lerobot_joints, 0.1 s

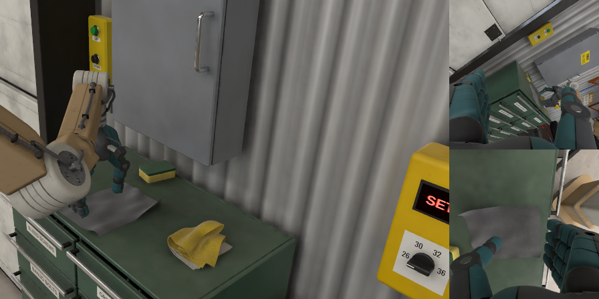R joints 18 37 88 37 -105 -131, 491 -444 73, 1 0 -100, -70 71 -1, 95, tips 0 -63 181, 43 58 184, 14 58 184, -14 58 184, -43 58 184. L joints 32 17 33 114 -74 35, 646 133 100, 42 -91 -3, -44 -23 87, 156, tips 0 96 180, 43 -93 184, 14 -93 184, -14 -93 184, -43 -93 184. Torso joints 740. Camera -474 -667 634, 91 -8 -40, -4 -99 9
{"right_j1.pos": 18.1, "right_j2.pos": 36.7, "right_j3.pos": 87.6, "right_j4.pos": 36.8, "right_j5.pos": -104.7, "right_j6.pos": -130.7, "right_grip.pos": 61, "right_thumb_x.pos": 0.0, "right_thumb_y.pos": -63.3, "right_thumb_z.pos": 180.7, "right_index_x.pos": 42.7, "right_index_y.pos": 57.8, "right_index_z.pos": 183.8, "right_middle_x.pos": 14.2, "right_middle_y.pos": 57.8, "right_middle_z.pos": 183.8, "right_ring_x.pos": -14.2, "right_ring_y.pos": 57.8, "right_ring_z.pos": 183.8, "right_little_x.pos": -42.7, "right_little_y.pos": 57.8, "right_little_z.pos": 183.8, "left_j1.pos": 32.0, "left_j2.pos": 17.2, "left_j3.pos": 33.0, "left_j4.pos": 114.5, "left_j5.pos": -73.8, "left_j6.pos": 35.4, "left_grip.pos": 100, "left_thumb_x.pos": 0.0, "left_thumb_y.pos": 96.5, "left_thumb_z.pos": 180.3, "left_index_x.pos": 42.7, "left_index_y.pos": -93.0, "left_index_z.pos": 183.6, "left_middle_x.pos": 14.2, "left_middle_y.pos": -93.0, "left_middle_z.pos": 183.6, "left_ring_x.pos": -14.2, "left_ring_y.pos": -93.0, "left_ring_z.pos": 183.6, "left_little_x.pos": -42.7, "left_little_y.pos": -93.0, "left_little_z.pos": 183.6, "t1.pos": 740.2}

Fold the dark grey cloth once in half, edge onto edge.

{"right_j1.pos": 18.0, "right_j2.pos": 35.4, "right_j3.pos": 89.5, "right_j4.pos": 36.0, "right_j5.pos": -106.3, "right_j6.pos": -129.5, "right_grip.pos": 49, "right_thumb_x.pos": 0.0, "right_thumb_y.pos": -52.3, "right_thumb_z.pos": 180.7, "right_index_x.pos": 42.7, "right_index_y.pos": 46.8, "right_index_z.pos": 183.8, "right_middle_x.pos": 14.2, "right_middle_y.pos": 46.8, "right_middle_z.pos": 183.8, "right_ring_x.pos": -14.2, "right_ring_y.pos": 46.8, "right_ring_z.pos": 183.8, "right_little_x.pos": -42.7, "right_little_y.pos": 46.8, "right_little_z.pos": 183.8, "left_j1.pos": 32.0, "left_j2.pos": 17.2, "left_j3.pos": 33.2, "left_j4.pos": 114.4, "left_j5.pos": -73.7, "left_j6.pos": 35.5, "left_grip.pos": 100, "left_thumb_x.pos": 0.0, "left_thumb_y.pos": 96.3, "left_thumb_z.pos": 180.4, "left_index_x.pos": 42.7, "left_index_y.pos": -92.0, "left_index_z.pos": 183.5, "left_middle_x.pos": 14.2, "left_middle_y.pos": -92.0, "left_middle_z.pos": 183.5, "left_ring_x.pos": -14.2, "left_ring_y.pos": -92.0, "left_ring_z.pos": 183.5, "left_little_x.pos": -42.7, "left_little_y.pos": -92.0, "left_little_z.pos": 183.5, "t1.pos": 740.2}
